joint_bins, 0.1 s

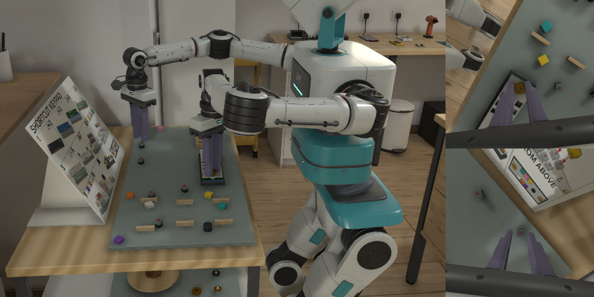R joints 97 24 -101 55 -80 87 -10, 609 -214 56, 0 0 -100, 65 -76 0, 31. L joints 100 22 -96 108 -82 85 -145, 387 43 58, 0 0 -100, 76 64 0, 22. Torso joints 328. Base. Camera 460 1183 653, -8 -90 -42, -100 8 1

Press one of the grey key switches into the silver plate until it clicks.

128 128 128 128 128 128 128 62 128 128 128 128 128 128 122 31 128 128 128 128
